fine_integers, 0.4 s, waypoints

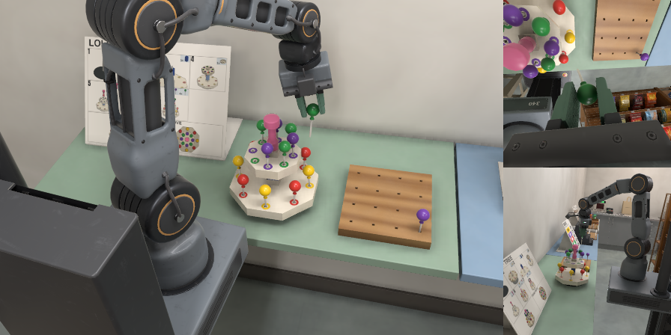R 392 -179 298, 6 -18 -98, 31 -93 18, 26. Base. Camera -426 -391 894, 68 30 -67, 35 -94 -6
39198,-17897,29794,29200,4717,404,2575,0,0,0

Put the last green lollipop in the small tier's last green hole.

37996,-9569,31008,27381,10308,1226,1984,0,1,1
